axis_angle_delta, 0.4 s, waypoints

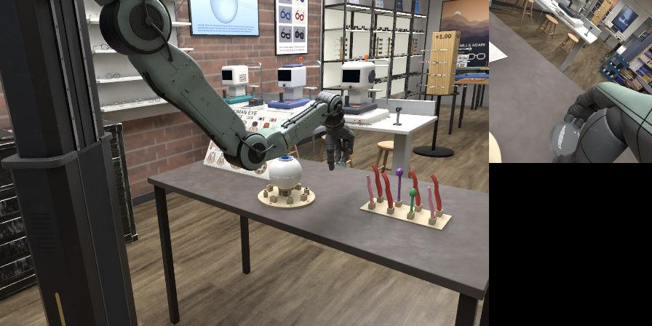R 582 505 927, 1 1 -100, 55 84 1, 56, tips 20 16 149, 31 90 150, 8 92 150, -14 51 68. Base. Camera 352 -760 1314, -8 95 -29, 100 7 -4

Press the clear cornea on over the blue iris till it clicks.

position: -12.9 -1.6 6.9; rotation: -1.00 0.03 -0.09 0.5; gripper: 4.1; thumb: 0.3 3.4 -0.7; index: -0.2 -1.7 -0.4; middle: 0.0 -1.7 -0.4; ring: 0.0 -0.1 0.0
